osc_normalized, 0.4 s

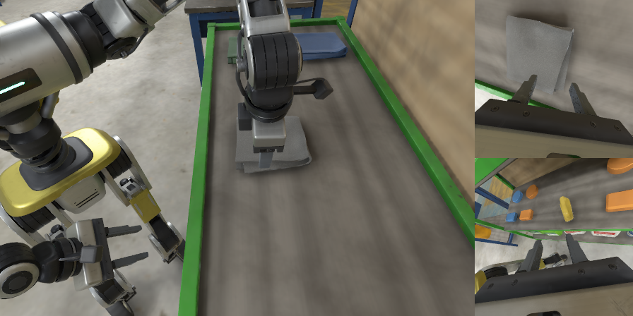R 304 20 914, 8 74 -66, 85 -40 -34, 46. L 412 288 1071, -18 18 -97, 68 -69 -25, 65. Camera 637 2 1449, -48 46 -75, 72 69 -4

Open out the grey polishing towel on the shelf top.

[0.000, 0.000, 0.000, 0.000, 0.000, 0.000, 0.16, 0.052, 0.055, -0.108, 0.191, 0.181, 0.001, -0.17]
